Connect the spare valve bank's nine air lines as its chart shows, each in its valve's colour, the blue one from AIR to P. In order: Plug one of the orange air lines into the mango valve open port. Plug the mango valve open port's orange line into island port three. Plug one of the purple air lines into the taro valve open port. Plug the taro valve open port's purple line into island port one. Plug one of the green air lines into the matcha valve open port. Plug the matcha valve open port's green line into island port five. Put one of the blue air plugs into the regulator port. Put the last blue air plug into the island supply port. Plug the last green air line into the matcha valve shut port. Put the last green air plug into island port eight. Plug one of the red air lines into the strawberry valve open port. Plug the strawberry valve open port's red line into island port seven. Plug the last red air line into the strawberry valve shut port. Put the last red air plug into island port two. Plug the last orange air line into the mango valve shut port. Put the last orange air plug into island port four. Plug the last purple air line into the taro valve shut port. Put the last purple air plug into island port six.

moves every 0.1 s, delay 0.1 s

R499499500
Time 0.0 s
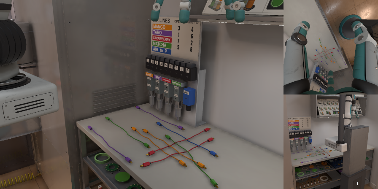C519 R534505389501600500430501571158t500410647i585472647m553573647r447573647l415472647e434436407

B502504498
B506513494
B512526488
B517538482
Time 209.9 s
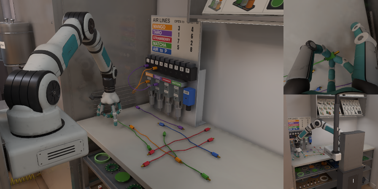C519 R462643572500600500576500565011t500487630i580474648m508512631r496511632l418473648e446517493

Ri486505502l520506503
Ri489504500l520507502
Ri492503499l519507500
Rt500515486i494502499m490485486r508481483l519507499
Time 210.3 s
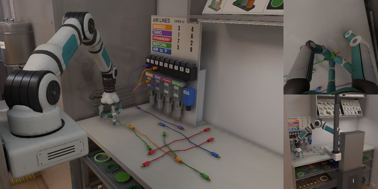C519 R461643572500600500576500565011t500488630i559481652m508513632r496512633l443481654e446517493

Rt500512488i494502498l519506497
hold
hold
Ri494502498r496506499l515505495
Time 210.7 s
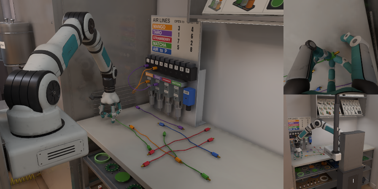C519 R461643572500600500576500565008t500490628i551483650m508512632r496511633l465489651e446517493

Ri494502498r493507502l511503499
Ri494502497r488510508l510503499
Rt500510491i496501498r487510508l509503499
Rr492509506l511504497
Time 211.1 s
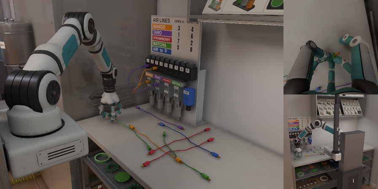C519 R461643572500600500576500565013t500492626i545486648m506514632r489518636l477493649e446517493

Rm493483486r498504503
Rt500509492r502500501
hold
hold
Rr504493501l507502498
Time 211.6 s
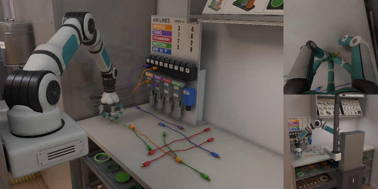C519 R461643572500600500576500565019t500492627i543486647m506514632r484525642l485495648e446517493

Rr504493501l510503496
Rr504493501l513504494
Rr504493501l515505492
Rr505493501l516505491
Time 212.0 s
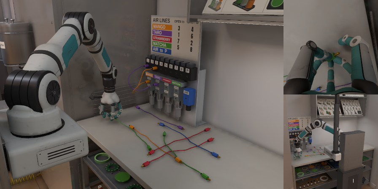C519 R461643572500600500576500565014t500492627i543486647m506514632r487518643l486496648e446517493

hold
hold
hold
hold
Rt500490512m505506499r499499502l503501497
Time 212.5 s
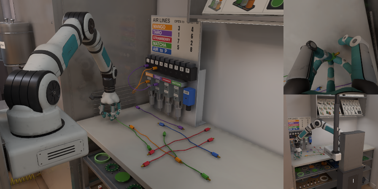C519 R461643572500600500576500565010t500492626i543486647m506514632r491513645l487496648e446517493

Rt500488513m511510508r500497502l504501496
Rt500486513m513510508r501496501l505500496
Rt500487510m508507506r500498500l501500499
Rt500490509m501501504r500501500l499500501
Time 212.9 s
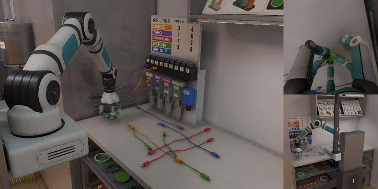C519 R461643572500600500576500565026t500480640i543486647m517523639r491511647l491496644e446517493

Rt500495506m495495502r499502500l498500502
Rt500500502
Rm496495502l499500501
Rt500501499m499499503
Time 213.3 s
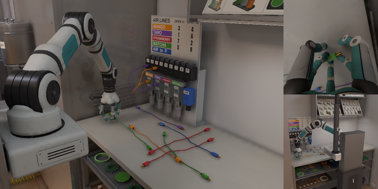C519 R461643572500600500576500565030t500473647i543486647m515520642r490512647l489496646e446517493

Rm500501503
Rm501501502
Rm501501501
hold
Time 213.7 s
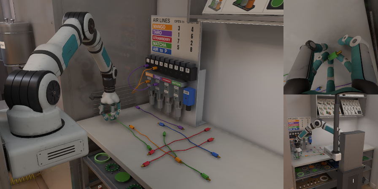C519 R461643572500600500576500565029t500474647i543486647m514520645r490513647l489496647e446517493

hold
R500499498502500503500
R500498498504500506500
R501498498506500510500
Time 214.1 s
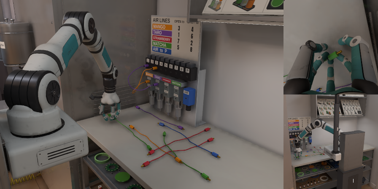C519 R461643572497600502576501565029t500474647i543486647m514520645r490513647l489496647e447516493

R501498498508500513500
R502499498509500514500
R502498498509500514500
R501498498509500515500
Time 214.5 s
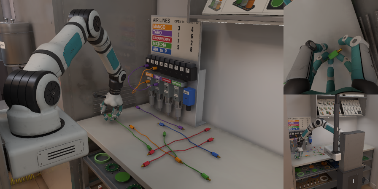C519 R461643572478597513575508566029t500474647i543486647m515520645r490513647l489496647e452514490

R501499498509500515500
R502500497509500515500
R502499498509500514500
R501499498508500513500
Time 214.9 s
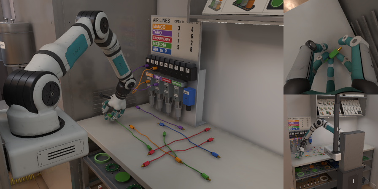C519 R462642572456586527572516568029t500474647i543486647m515520645r490513647l489496647e461516488

R500499498507500511500
R501500498505500509500
R501499498504500506500
R500499498503500503500
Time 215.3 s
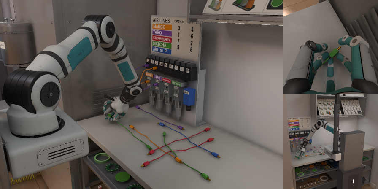C519 R462642572445576533570520569029t500474647i543486647m515520645r490513647l489496647e466520488

R499499498
R500499499500500501500
hold
hold
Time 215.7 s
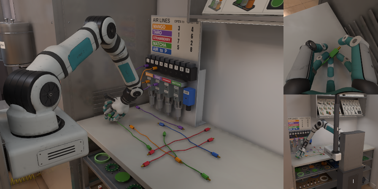C519 R462642572444575534569520569029t500474647i543486647m515520645r490513647l489496647e466520488

hold
Rt500510500i490503500m495493500
Rt500512500i492503502
Ri492503502m495493500
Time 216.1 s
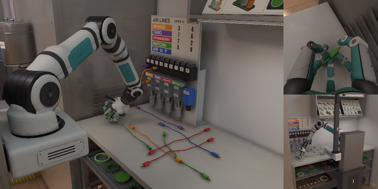C519 R462642572444575534569520569021t500481647i537488647m512516646r490513647l488496647e467520488

Ri492503502m495493500
Ri492502501m495493500
Ri492502501m495493499l500501500
Rt500501500i492503501m495493499l501502500
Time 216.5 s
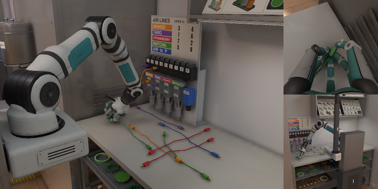C519 R462642572444575534569520569014t500485647i530490649m508511647r490513647l488496647e466520488

Rt500502500i492503501m496493499l502502499
Rt500503499i492503500m497492499l504503498
Rt500504498i492504500m496489496l505503497
Rt500505498i489505498m495485493l507504496
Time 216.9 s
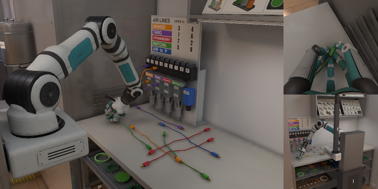C519 R462642572444575534569520569013t500485647i526491652m506511650r490513647l487496648e466520488

hold
hold
Rt500509499i503499499m500497498r505493499l510503496
Rt500514497i482506492m501497498r506492498l512504495
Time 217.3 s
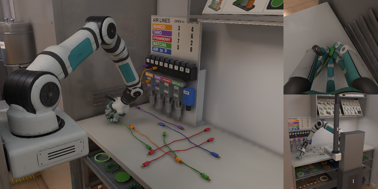C519 R462642572444575534569520569012t500486648i526491653m506511650r491512647l487496647e466520488

Rt500513497m500496497r507492497l511503495
Rt500518493m499495497r505493496l509503495
Rt500518490i494504498m498492496r504491495
Rt500517487i496503498m498492496r506487493
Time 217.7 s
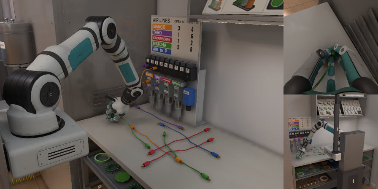C519 R462642572444575534569520569010t500492649i516494650m509516651r494512648l491499646e466520488

Rt500510491i498503499m497492496r505486493
hold
hold
Rt500501500i496503498m498493497
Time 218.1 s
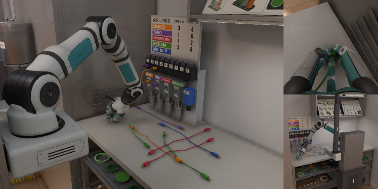C519 R462642572444575534569520569010t500492647i517494650m509516651r495511648l492499646e466520488

Ri494504497m499494497
Rt500501499i491505496m499495497
Ri490505495m500497498
Rt500494499i508498501m502502501r496504500l497499500
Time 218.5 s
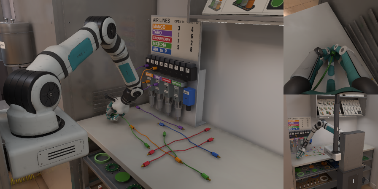C519 R462642572444575534569520569010t500489648i516494650m509515650r495509647l492498646e466520488

Rt500489499i508498500m503504501r494506501
Rt500489498i508498500m504505501
Rt500490499i508498500m502503499r497502499
Rt500494500i508498499m502502499r500500499
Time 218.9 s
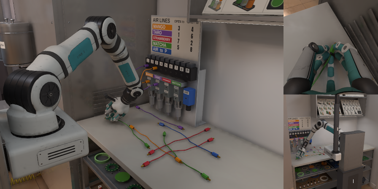C519 R462642572444575534569520569025t500478646i524492650m512519650r490514648l489497646e466520488

Ri508498499m502501498r501499499
Ri508498499m502501498
Ri508497498m501500498
Ri508497498
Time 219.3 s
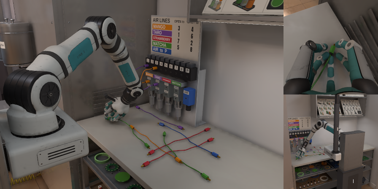C519 R462642572444575534569520569029t500474647i533489649m514520648r490514647l489497646e466520488

Ri509497498
hold
hold
R499498499498500496500
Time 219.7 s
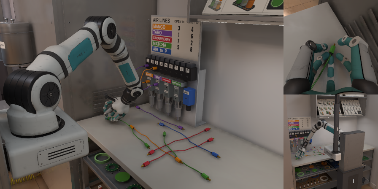C519 R462642572444575534569520569029t500474647i542486647m514519647r490513647l489497646e466520488

R498498499496500493500
R496497499493500489500
R497497500491500486500
R497497501491500484500
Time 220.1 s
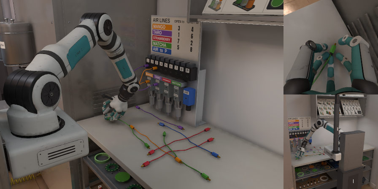C519 R461642572454584528572517568029t500474647i543486646m514519647r490513647l489496646e463517488

R497498500491500484500
R497497500490500484500
R497498501490500484500
R498498501492500486500
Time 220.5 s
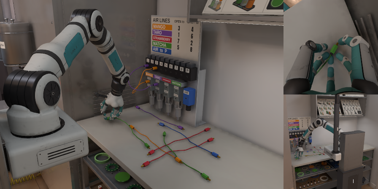C519 R461642572475596515575509566029t500474647i543486646m514519647r490513647l489496646e455514489

R498498500493500488500
R498498499494500490500
R498499499496500492500
R500499499498500496500
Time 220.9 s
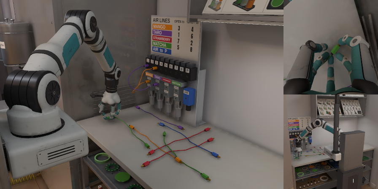C519 R460642573492600505576503565029t500474647i543486646m514519647r490513647l489496646e449515492

hold
hold
hold
hold
